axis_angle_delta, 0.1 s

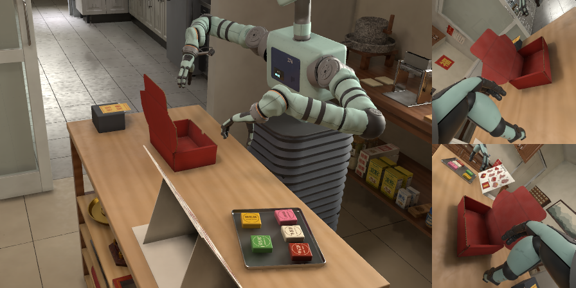R 428 -198 198, 13 13 -98, 73 66 18, 61, tips 13 3 105, 17 76 106, 3 77 105. L 476 275 182, 8 -12 -99, -63 76 -14, 64, tips 13 -1 105, 18 -77 105, 4 -77 105. Base. Camera 1242 1450 877, -45 -77 -46, -87 48 5

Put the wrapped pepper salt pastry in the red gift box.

right position: 0.0 0.0 0.0; rotation: -0.75 0.57 -0.32 0.1; gripper: 6.1; thumb: 0.0 0.0 0.0; index: 0.0 0.0 0.0; middle: 0.0 -0.1 0.0
left position: -0.3 5.2 -1.0; rotation: 0.21 0.20 0.96 5.2; gripper: 6.6; thumb: 0.0 0.1 0.0; index: 0.0 -0.1 0.0; middle: 0.0 -0.2 0.0
base: 0.0 0.0 0.0
